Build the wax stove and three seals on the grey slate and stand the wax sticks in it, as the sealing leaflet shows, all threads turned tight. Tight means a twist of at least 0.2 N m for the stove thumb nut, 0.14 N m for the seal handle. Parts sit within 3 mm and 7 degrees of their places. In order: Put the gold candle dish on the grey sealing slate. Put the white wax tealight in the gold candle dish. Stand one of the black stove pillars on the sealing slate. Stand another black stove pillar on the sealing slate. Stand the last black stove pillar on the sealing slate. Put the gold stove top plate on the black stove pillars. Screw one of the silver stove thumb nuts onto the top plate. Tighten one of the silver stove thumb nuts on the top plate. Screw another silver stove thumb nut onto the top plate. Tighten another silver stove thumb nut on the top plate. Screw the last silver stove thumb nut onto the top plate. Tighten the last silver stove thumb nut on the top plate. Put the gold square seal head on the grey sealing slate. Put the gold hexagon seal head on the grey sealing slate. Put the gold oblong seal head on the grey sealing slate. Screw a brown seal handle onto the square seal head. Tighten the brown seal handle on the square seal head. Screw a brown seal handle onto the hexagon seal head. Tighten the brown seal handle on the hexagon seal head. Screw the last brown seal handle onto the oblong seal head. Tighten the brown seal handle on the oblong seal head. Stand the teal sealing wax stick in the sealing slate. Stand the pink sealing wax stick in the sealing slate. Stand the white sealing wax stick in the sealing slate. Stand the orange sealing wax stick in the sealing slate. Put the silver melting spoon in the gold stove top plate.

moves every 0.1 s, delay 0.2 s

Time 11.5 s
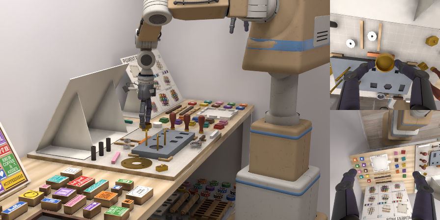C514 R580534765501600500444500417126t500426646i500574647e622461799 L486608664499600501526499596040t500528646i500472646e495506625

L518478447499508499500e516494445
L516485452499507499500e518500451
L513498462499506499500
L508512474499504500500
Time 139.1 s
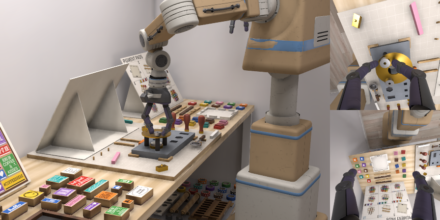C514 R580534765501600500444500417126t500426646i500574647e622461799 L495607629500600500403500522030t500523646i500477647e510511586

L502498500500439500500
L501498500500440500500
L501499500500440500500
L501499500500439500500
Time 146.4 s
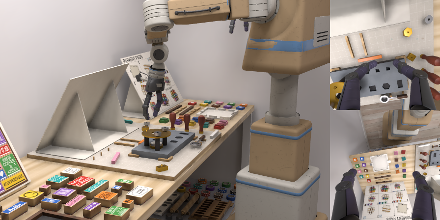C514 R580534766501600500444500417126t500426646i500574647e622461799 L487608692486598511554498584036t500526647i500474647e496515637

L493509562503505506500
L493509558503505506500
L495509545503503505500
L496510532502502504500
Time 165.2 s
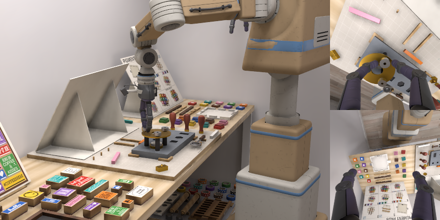C514 R580534765501600500444500417126t500426646i500574647e622461799 L485607642500600500452500588030t500523646i500477647e502511599

L501498501500438500500
L502499501500437500500e499500502
L501499501500437500500
L501498500500439500500
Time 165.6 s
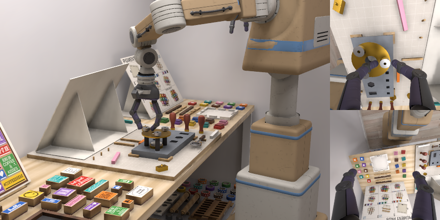C514 R580534765501600500444500417126t500426646i500574647e622461799 L485607642500600501400500509030t500523646i500477647e503512598

L502498500499437500500
L502498500500438500500
L501498500500439500500
L501499500500438500500
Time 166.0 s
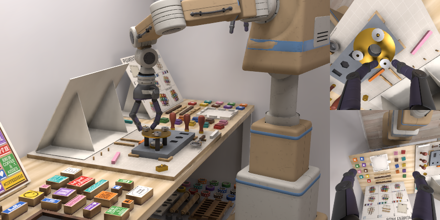C514 R580534765501600500444500417126t500426646i500574647e622461799 L485607642500600500430500429030t500523646i500477647e503514598

L501499501500438500500
L502498500500439500500e499500502
L502498500500438500500
L501498500500437500500
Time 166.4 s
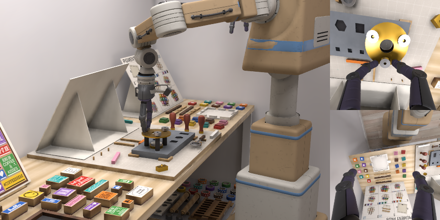C514 R580534765501600500444500417126t500426646i500574647e622461799 L485607642500600500499500400030t500523646i500477647e503515598

L501499500500438500500
L501499500500438500500
L502499500500438500500
L502499501500438500500
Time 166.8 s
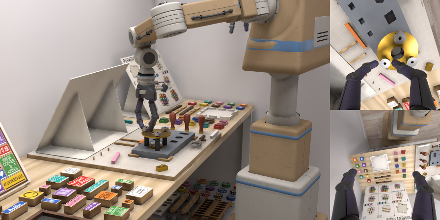C514 R580534765501600500444500417126t500426646i500574647e622461799 L485607642500600500577500436030t500523646i500477647e504516598

L502499501500442501500e500501501
L501499500500462501500
hold
hold
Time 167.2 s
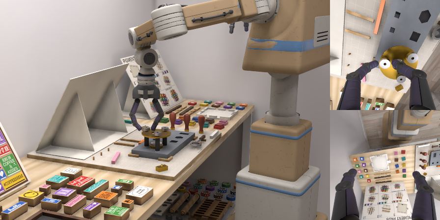C514 R580534765501600500444500417126t500426646i500574647e622461799 L485607642500600500600500508030t500523646i500477647e504517598

L502498501
L502498501500500500500
hold
Lt500496500i500505500
hold
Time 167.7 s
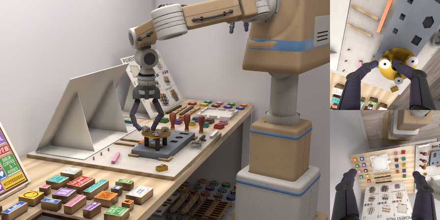C514 R580534765501600500444500417126t500426646i500574647e622461799 L485607642500600500600500509030t500523646i500477647e504517598

Lt500496500i500505500
Lt500496500i500505500
Lt500499500i500501500
Lt500495498i500509497
Lt500490496i500517493
Lt500486495i500521491
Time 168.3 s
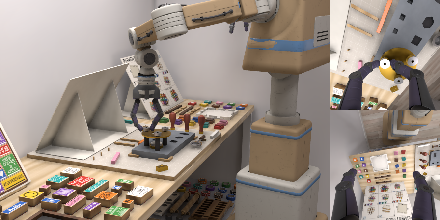C514 R580534765501600500444500417126t500426646i500574647e622461799 L485607642500600500600500508021t500519646i500481647e504517598

L502498500500504500500t500487495
L502498500500525500500t500486495i500520492
L501498500500548500500t500487495
L501498500500560500500
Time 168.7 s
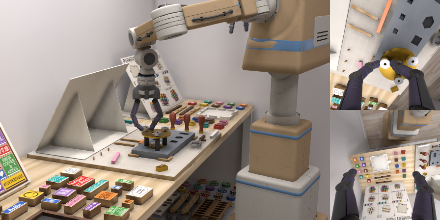C514 R580534765501600500444500417126t500426646i500574647e622461799 L485607642500600500600500495018t500518645i500483646e504517598

L501498500500561500500
L501498500500563500500
L501498500500563500500e498495502
L501498500500562500500
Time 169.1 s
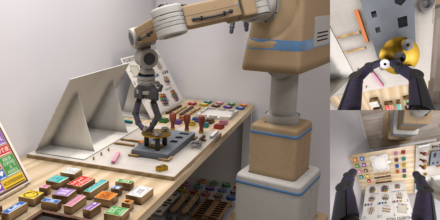C514 R580534765501600500444500417126t500426646i500574647e622461799 L485607642500600500570500428018t500518646i500483646e504517598

L501498500500563500500
L501498501500562500500
L501498501500564501500
L501498501500564501500e498496503
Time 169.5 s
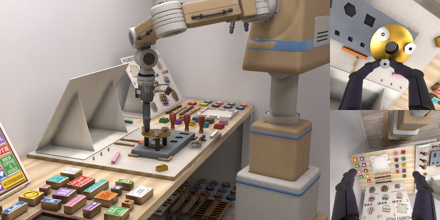C514 R580534765501600500444500417126t500426646i500574647e622461799 L485607642500600500489500401018t500518646i500483646e503515598

L501498500500563500500
L501498501500563500500
L501498501500562500500
L501498501500563500500e498495503
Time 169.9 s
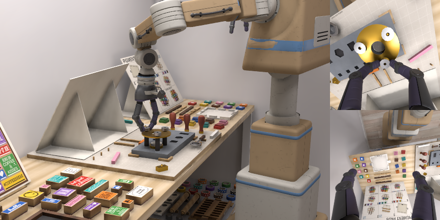C514 R580534765501600500444500417126t500426646i500574647e622461799 L485607642500600500415500447018t500518646i500483646e503514598

L501498501500563500500
L502498501500563501500
L502498500500563501500
L502498500500563500500
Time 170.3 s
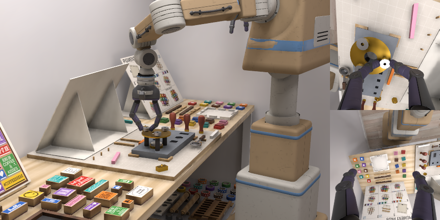C514 R580534765501600500444500417126t500426646i500574647e622461799 L485608642500600500409500542018t500518645i500483646e502512599

L501498500500563500500e498494503
L501498500500563500500
L502498500500563500500
L502498500500563500500
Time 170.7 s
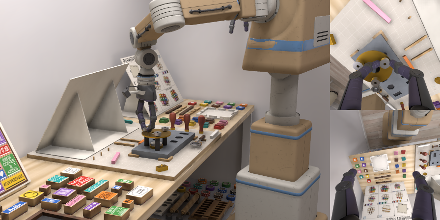C514 R580534765501600500444500417126t500426646i500574647e622461799 L485608642500600500475500597018t500518646i500483646e502510600

L502498500500562500500
L502498500500564500500
L502498500500559500500e497494505
L501498500500538500500
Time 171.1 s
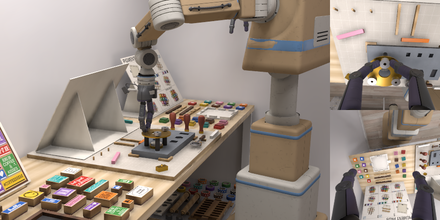C514 R580534765501600500444500417126t500426646i500574647e622461799 L485608642500600500560500580018t500518646i500483646e502510600

L501498500500515500500
hold
hold
L501498500500499500500t500490496i500516494
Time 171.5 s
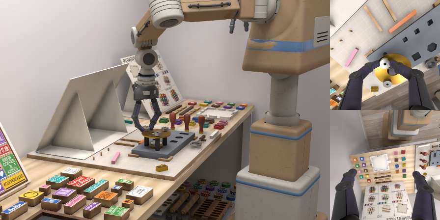C514 R580534765501600500444500417126t500426646i500574647e622461799 L485608642500600500584500555018t500518646i500483646e501508601

L502498500500498500500t500497499i500505498
L502498500500496500500t500501500i500499500
L502498500500491500500t500503500i500497500
L501498500500472500500t500504500i500496500
